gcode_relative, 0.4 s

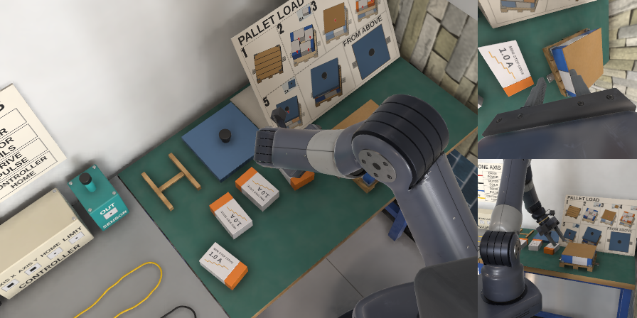R 478 166 82, 29 -55 -78, 37 -69 62, 50. Camera -82 361 1108, 49 -1 -87, -14 -99 -7

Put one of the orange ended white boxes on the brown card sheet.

G91 G1 X5.1 Y25.8 Z-8.5 A14.8 B7.7 C-1.3 S67.7
